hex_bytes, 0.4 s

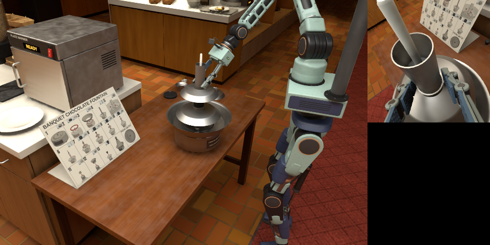R 87 590 1255, -59 71 -38, -55 0 84, 52. Base. Camera 923, 1 54 84, 100 -1 0

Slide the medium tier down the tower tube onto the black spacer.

7A380085D800800800B9D800800800
